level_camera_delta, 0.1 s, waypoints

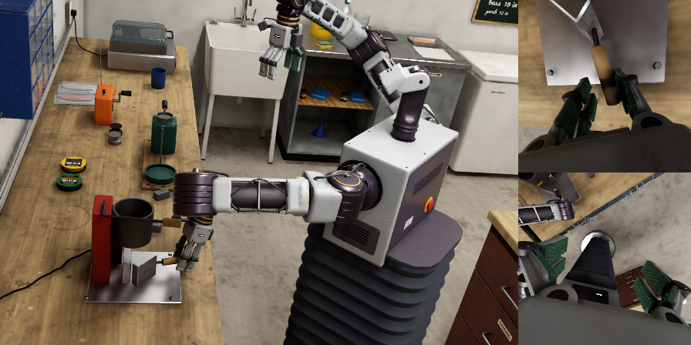R 144 606 1693, 0 100 0, 60 0 80, 112. L -72 1181 1505, -27 94 -20, -36 9 93, 40. Camera 1231, 7 49 87, 99 -14 0

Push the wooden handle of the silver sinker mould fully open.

R501499500500500500500 L505500488499509499500
